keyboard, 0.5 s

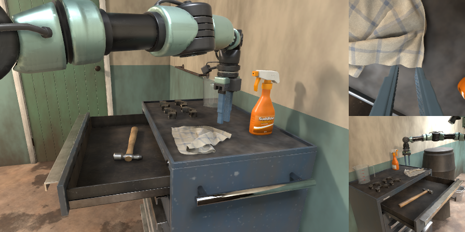R 164 225 686, 0 100 0, 74 0 67, 24. Camera 405, 0 30 95, 100 -2 0

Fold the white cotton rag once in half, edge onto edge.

> d13 f36 w14 i5 e4 l4 z8
